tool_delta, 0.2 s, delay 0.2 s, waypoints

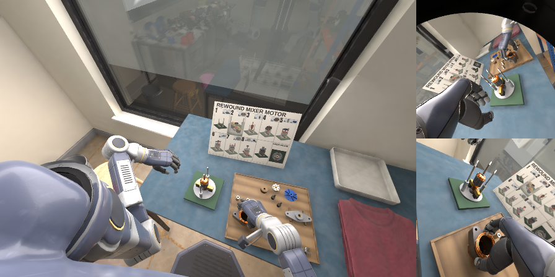R 156 716 166, 0 100 0, -31 0 95, 53, tips 15 13 125, 24 82 125, 6 80 125, -10 40 61, -20 39 55. L -159 611 320, 20 98 3, -97 21 -13, 19, tips 15 -30 125, 21 -64 125, 4 -65 126, -12 -65 122, -28 -67 109. Base. Camera 765, 0 77 63, 100 0 0

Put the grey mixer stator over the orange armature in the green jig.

R500501487501500501485t502531493i499483498m500483496r500501497l500500498 L499501500500500499500t500500500i500500500m500500501r500499500l500500500 B500500500
